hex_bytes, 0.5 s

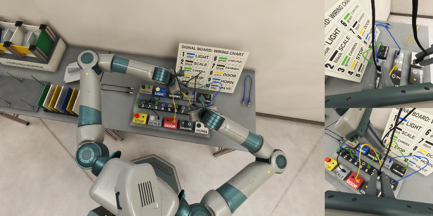R 171 938 358, -15 82 55, 96 0 26, 12. L 137 960 483, 58 80 15, 25 0 -97, 13. Base. Camera 1157, 0 94 35, 100 0 0

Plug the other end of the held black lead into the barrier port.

7F58B7883800800800FFF54765CACD8028627F4FFF800800800
